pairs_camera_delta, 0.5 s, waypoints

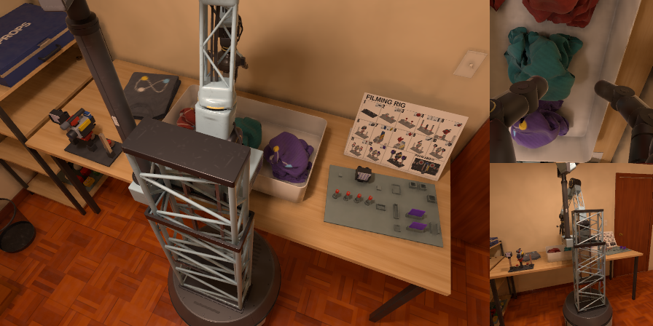R -61 -337 1375, 0 58 82, 30 -78 55, 56, tips 0 -40 176, 30 119 162, 0 38 178, -30 125 157. Base. Camera 1181, 0 -61 -79

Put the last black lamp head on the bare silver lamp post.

position x=+182 y=+48 z=-36 rotation rx=-0.4 ry=+0.0 rz=-1.3 grip=+1 thumb thumb_x=+0 thumb_y=+1 thumb_z=+0 index index_x=+0 index_y=+5 index_z=-5 middle middle_x=+0 middle_y=+0 middle_z=+0 ring ring_x=+0 ring_y=+0 ring_z=-1 | base forward=+0 left=+0 turn_left=+0.1
